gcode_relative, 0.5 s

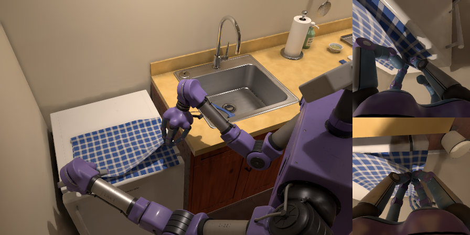R 575 -127 943, 18 35 -92, -9 94 34, 0, tips 0 -9 180, 14 1 181, 2 10 181, -12 -3 182. L 815 179 886, 38 -35 -86, -63 58 -52, 0, tips 0 2 179, 34 0 132, 0 -18 182, -34 0 132. Camera 152 626 1935, 33 -64 -70, -89 -46 0

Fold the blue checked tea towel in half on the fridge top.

T1 G91 G1 X-17.0 Y2.0 Z-28.7 A0.6 B3.4 C0.4 S0.0
T2 G91 G1 X0.5 Y6.9 Z9.2
